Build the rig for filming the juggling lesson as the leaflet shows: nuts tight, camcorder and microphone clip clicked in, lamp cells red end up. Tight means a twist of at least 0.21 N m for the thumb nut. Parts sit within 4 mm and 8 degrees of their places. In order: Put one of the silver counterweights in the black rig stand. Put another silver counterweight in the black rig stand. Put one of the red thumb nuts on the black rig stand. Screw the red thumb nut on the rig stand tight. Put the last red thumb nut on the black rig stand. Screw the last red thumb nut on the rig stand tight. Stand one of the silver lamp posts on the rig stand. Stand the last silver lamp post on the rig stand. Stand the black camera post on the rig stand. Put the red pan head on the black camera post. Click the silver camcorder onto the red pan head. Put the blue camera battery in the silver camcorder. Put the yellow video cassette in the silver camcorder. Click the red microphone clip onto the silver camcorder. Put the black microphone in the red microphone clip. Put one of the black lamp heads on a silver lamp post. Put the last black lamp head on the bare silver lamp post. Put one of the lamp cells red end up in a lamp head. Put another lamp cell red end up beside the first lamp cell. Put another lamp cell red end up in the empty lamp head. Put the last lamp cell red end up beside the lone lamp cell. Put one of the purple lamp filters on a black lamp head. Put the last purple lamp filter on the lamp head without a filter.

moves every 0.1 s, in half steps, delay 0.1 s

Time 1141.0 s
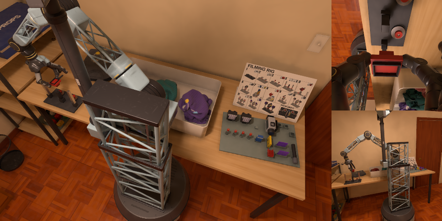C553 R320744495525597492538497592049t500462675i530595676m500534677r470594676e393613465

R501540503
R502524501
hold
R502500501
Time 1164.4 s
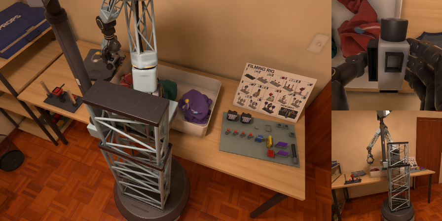C553 R414729525499600500407499536052t500460675i530536678m500536678r470536678e472575468

R350496457501502503500
R348496452
R344496450501502503500
R345498448
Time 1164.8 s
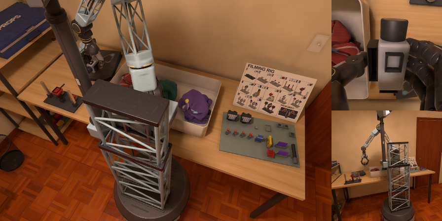C553 R383728516498600501407498537052t500460675i530536678m500536678r470536678e457578471

R341500448499502502500
R339502447
R341506448
R350510448
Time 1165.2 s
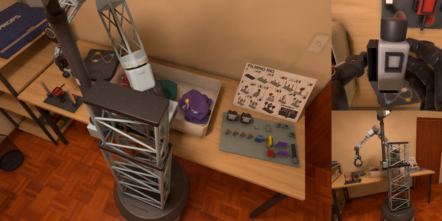C553 R350729506498600500408498538052t500460675i530536678m500536678r470536678e438586473

R368522452
R395542461
R426560474
R462568486
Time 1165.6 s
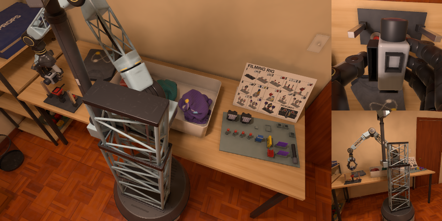C553 R324736497498600500408498538052t500460675i530536678m500536678r470536678e418597474

R488562497
R504546502
R507526503e497512510
R504510500
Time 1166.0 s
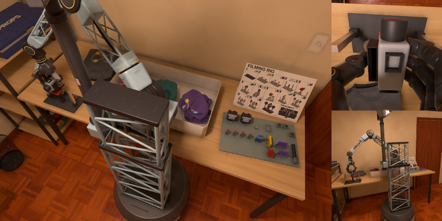C553 R321748496498600500408498538052t500460675i530536678m500536678r470536678e410604476

R503500499
hold
hold
hold
hold
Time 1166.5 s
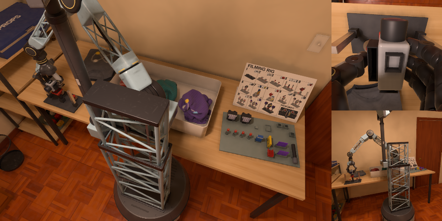C553 R321748496497600500408497538052t500460675i530536678m500536678r470536678e410605477

R503498499
hold
hold
R502496501
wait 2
R499500497
R496502494503502499500
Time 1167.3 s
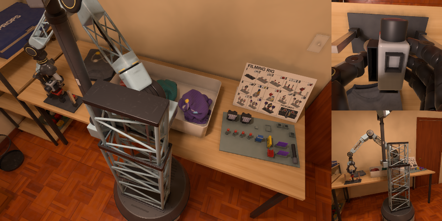C553 R322748496497600500408497538052t500460675i530536678m500536678r470536678e410605477

R495504491
R496504494
R501504498
R502504501
